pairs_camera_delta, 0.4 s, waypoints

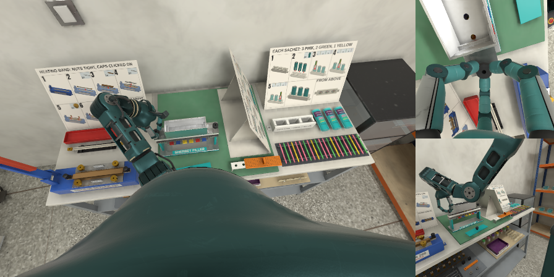R -213 -28 763, 17 49 85, -64 71 -29, 17, tips 0 -19 150, 14 8 150, -14 8 150. Base. Head -7 62. Camera 823, 0 -47 -88

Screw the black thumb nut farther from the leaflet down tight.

position x=+2 y=+0 z=+0 rotation rx=+0.0 ry=-5.7 rz=-10.7 grip=+3 thumb thumb_x=+0 thumb_y=-2 thumb_z=+0 index index_x=+1 index_y=+0 index_z=+0 middle middle_x=-2 middle_y=+1 middle_z=+0
